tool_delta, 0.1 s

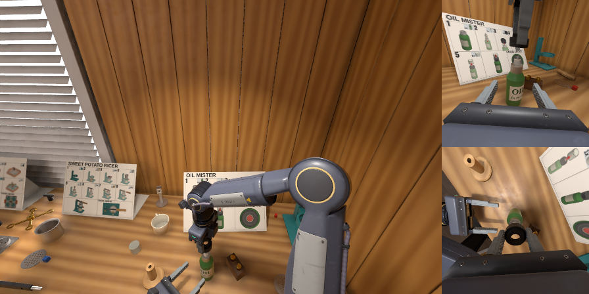R -55 582 381, 0 100 0, 45 0 89, 44. L -98 676 328, 63 11 77, 78 0 -63, 75. Base. Camera 779, 0 46 89, 100 0 0

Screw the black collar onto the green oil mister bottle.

R500500500500500500492 L499501504 B500500500
